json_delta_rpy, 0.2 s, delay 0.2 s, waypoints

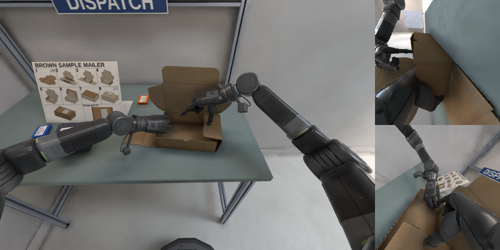R 529 -41 118, 5 33 -94, 13 93 34, 69, tips 16 -10 123, 15 104 124, 6 44 74, -10 40 66, -21 39 59. L 574 98 21, 73 -13 -67, 17 99 -2, 0, tips 16 -34 123, 21 -46 124, 5 -47 123, -12 -47 121, -28 -49 109. Base. Head -1 42. Camera 92 -2 507, 72 -1 -70, -1 -100 0

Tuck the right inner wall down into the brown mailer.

{"right": {"position": {"x": -0.3, "y": -20.0, "z": 0.0}, "rotation": {"roll": 0.3, "pitch": 0.0, "yaw": 0.0}, "grip": 0.66, "thumb": {"thumb_x": -0.9, "thumb_y": 5.9, "thumb_z": 1.2}, "index": {"index_x": 0.0, "index_y": 2.0, "index_z": -0.2}, "middle": {"middle_x": 0.0, "middle_y": 0.2, "middle_z": 0.7}, "ring": {"ring_x": -0.1, "ring_y": -0.3, "ring_z": -0.5}, "little": {"little_x": 0.2, "little_y": 0.0, "little_z": 0.1}}, "left": {"position": {"x": -2.0, "y": 0.1, "z": -16.0}, "rotation": {"roll": -0.6, "pitch": -1.1, "yaw": -0.2}, "thumb": {"thumb_x": 2.6, "thumb_y": -22.6, "thumb_z": -9.0}, "index": {"index_x": -2.4, "index_y": 12.9, "index_z": -6.0}, "middle": {"middle_x": 0.2, "middle_y": 3.9, "middle_z": -2.1}, "ring": {"ring_x": 0.2, "ring_y": 1.4, "ring_z": -0.5}, "little": {"little_x": 0.0, "little_y": 0.2, "little_z": -0.1}}, "base": {"forward": -0.1, "left": 0.2, "turn_left": 0.0}, "head": {"pan": -0.1, "tilt": 0.0}}
